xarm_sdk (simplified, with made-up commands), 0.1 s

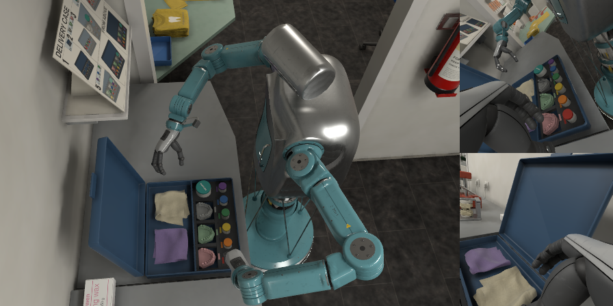R 458 60 147, -20 53 -83, 83 54 14, 61, tips 15 9 124, 21 85 125, 4 85 125. L 252 462 203, 0 0 -100, -38 93 0, 31, tips 15 -24 124, 21 -70 125, 4 -69 125. Base. Camera 337 839 1454, -6 -54 -84, -100 5 4
right.set_servo_cartesian([458.2, 59.9, 146.9, 170.7, -33.2, 127.9])
right.set_gripper_position(543)
right.move_thumb(14.8, 8.7, 124.3)
right.move_index(21.3, 84.8, 125.4)
right.move_middle(3.8, 85.3, 125.4)
left.set_servo_cartesian([251.9, 462.3, 203.1, 180.0, 0.2, -157.8])
left.set_gripper_position(273)
left.move_thumb(14.8, -23.7, 124.2)
left.move_index(21.0, -69.8, 125.2)
left.move_middle(4.2, -69.4, 125.4)
base.move(0.0, 0.0, 0.0)

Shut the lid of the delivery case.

right.set_servo_cartesian([471.2, 41.4, 154.4, 170.0, -40.5, 124.8])
right.set_gripper_position(547)
right.move_thumb(14.8, 8.4, 124.3)
right.move_index(21.3, 85.0, 125.4)
right.move_middle(3.8, 85.5, 125.5)
left.set_servo_cartesian([251.9, 462.4, 202.7, 179.9, 0.1, -158.0])
left.set_gripper_position(274)
left.move_thumb(14.6, -23.8, 123.9)
left.move_index(21.5, -69.9, 125.4)
left.move_middle(4.2, -69.6, 125.6)
base.move(0.0, 0.1, 0.0)
